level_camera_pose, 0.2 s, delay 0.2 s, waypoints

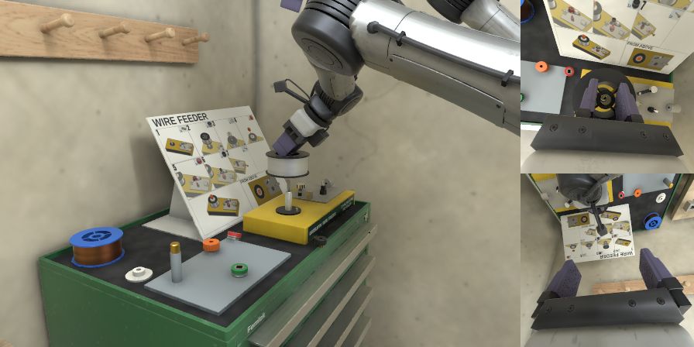R 84 -132 833, -29 94 18, -50 1 -87, 94. L 56 155 889, -60 71 37, 52 0 85, 30. Base. Camera 351, 0 23 97, 100 1 0
R521467458471594518450501413094 L514539472440571537552500585030 B500500500

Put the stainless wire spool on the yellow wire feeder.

R521467458471594517450500413094 L515540473440571536551500586021
